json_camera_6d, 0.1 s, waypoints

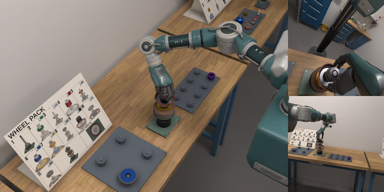R 88 -15 1441, 1 69 72, 53 61 -59, 53, tips 15 12 125, 24 81 126, 6 81 125, -10 40 62, -21 39 56. Base. Camera 1244, -2 -69 -73
{"arm": {"position": [0.088, -0.015, 1.441], "rotation": [0.850, -0.387, 0.357, 0.526, 0.610, -0.592], "gripper": 0.053, "thumb": [0.015, 0.012, 0.125], "index": [0.024, 0.081, 0.126], "middle": [0.006, 0.081, 0.125], "ring": [-0.010, 0.040, 0.062], "little": [-0.021, 0.039, 0.056]}, "base": [0.000, 0.000, 0.000]}

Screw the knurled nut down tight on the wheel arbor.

{"arm": {"position": [0.088, -0.016, 1.442], "rotation": [0.347, -0.686, 0.640, 0.938, 0.237, -0.254], "gripper": 0.054, "thumb": [0.015, 0.013, 0.125], "index": [0.024, 0.082, 0.126], "middle": [0.006, 0.080, 0.125], "ring": [-0.010, 0.040, 0.065], "little": [-0.020, 0.038, 0.058]}, "base": [-0.001, 0.000, 0.000]}
